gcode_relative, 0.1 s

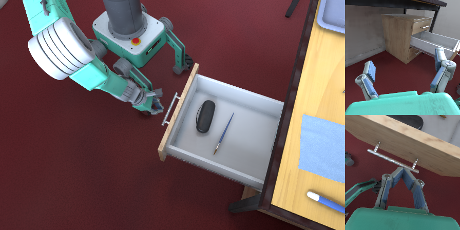R 429 -274 430, 42 34 -84, 48 -87 -12, 0. L 406 483 594, 84 -53 -11, -49 -83 26, 116. Base. Camera 738 -571 1360, -25 30 -92, 79 61 -2

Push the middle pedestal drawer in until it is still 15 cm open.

T1 G91 G1 X5.8 Y3.0 Z-0.3 A0.2 B-0.1 C0.2 S0.5
